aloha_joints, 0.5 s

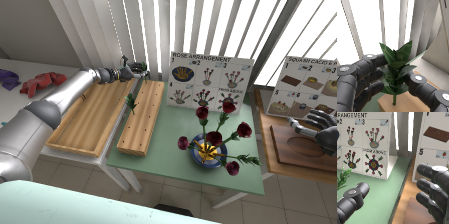R joints -20 39 34 116 -52 -6 141, 539 -409 254, 85 36 -38, 38 -93 -2, 66, tips 0 -43 145, 23 41 146, 0 41 146, -23 41 146. L joints 50 36 -48 43 -31 26 124, 810 288 164, 72 -61 -32, -66 -74 -8, 25, tips 0 21 145, 23 -12 147, 0 -21 147, -23 -19 147. Torso joints 781. Base. Camera 127 13 739, 59 11 -80, 18 -98 0
[0.878, 0.630, -0.837, 0.755, -0.548, 0.461, 2.159, 0.19, 0.000, 0.021, 0.145, 0.023, -0.012, 0.147, 0.000, -0.021, 0.147, -0.023, -0.019, 0.147, -0.344, 0.684, 0.600, 2.022, -0.915, -0.101, 2.463, 0.52, 0.000, -0.043, 0.145, 0.023, 0.041, 0.146, 0.000, 0.041, 0.146, -0.023, 0.041, 0.146, 0.781, 0.000, 0.000, 0.000]

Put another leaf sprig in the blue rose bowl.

[0.887, 0.708, -0.821, 0.922, -0.565, 0.380, 2.251, 0.08, 0.000, 0.013, 0.143, 0.023, -0.009, 0.146, 0.000, -0.016, 0.146, -0.023, -0.015, 0.146, -0.344, 0.684, 0.600, 2.021, -0.915, -0.100, 2.462, 0.53, 0.000, -0.042, 0.145, 0.023, 0.042, 0.146, 0.000, 0.042, 0.146, -0.023, 0.040, 0.146, 0.781, 0.000, 0.000, 0.000]
